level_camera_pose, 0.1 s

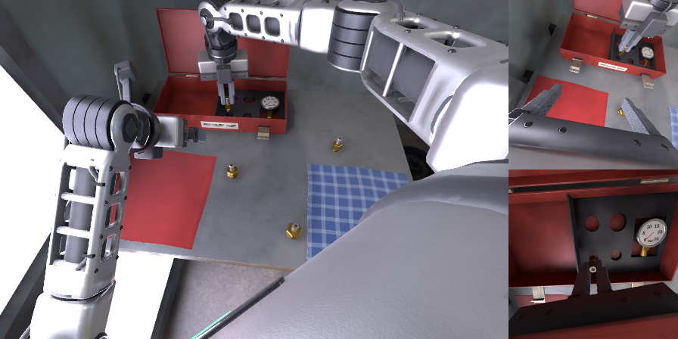R -71 427 529, 0 100 0, 99 0 10, 11. L -165 366 344, 6 77 64, 100 0 -8, 110. Base. Head -33 55. Camera 502, 0 82 57, 100 0 0
R482607382500600500599500510011 L459592336506577564600500492110 B500500500 E500500

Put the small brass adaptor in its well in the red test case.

R482608382500600500599500510007
